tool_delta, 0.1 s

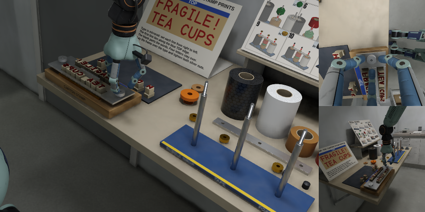R -49 506 838, 0 100 0, -97 0 -23, 36, tips 0 -26 146, 22 13 146, -22 13 146. Base. Camera 589, 6 56 83, 99 -11 0

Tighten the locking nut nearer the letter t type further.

R499500504500500500501t500500500i500500500m500500500
